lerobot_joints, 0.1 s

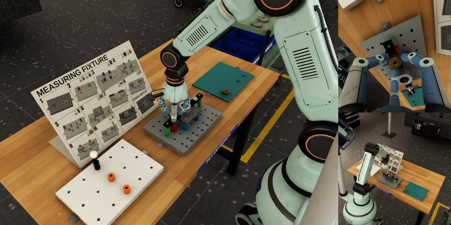R joints -6 20 113 -1 39 59, 430 45 945, 0 0 -100, 61 -79 0, 35, tips 0 -25 147, 21 13 146, -22 12 147. Torso joints 281. Base. Camera 4 610 1619, 45 -57 -69, -78 -63 1
{"j1.pos": -5.9, "j2.pos": 20.3, "j3.pos": 112.8, "j4.pos": -1.4, "j5.pos": 39.4, "j6.pos": 59.5, "grip.pos": 24, "thumb_x.pos": 0.0, "thumb_y.pos": -25.4, "thumb_z.pos": 146.5, "index_x.pos": 21.3, "index_y.pos": 12.7, "index_z.pos": 146.0, "middle_x.pos": -22.4, "middle_y.pos": 12.4, "middle_z.pos": 146.7, "t1.pos": 280.5, "forward.pos": 0.0, "left.pos": 0.0, "turn_left.pos": 0.0}

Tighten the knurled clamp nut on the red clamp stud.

{"j1.pos": -5.9, "j2.pos": 20.3, "j3.pos": 112.9, "j4.pos": -1.5, "j5.pos": 39.3, "j6.pos": 31.5, "grip.pos": 24, "thumb_x.pos": 0.0, "thumb_y.pos": -25.8, "thumb_z.pos": 146.0, "index_x.pos": 22.3, "index_y.pos": 12.6, "index_z.pos": 147.0, "middle_x.pos": -22.6, "middle_y.pos": 12.5, "middle_z.pos": 146.7, "t1.pos": 280.5, "forward.pos": -0.1, "left.pos": 0.1, "turn_left.pos": 0.0}
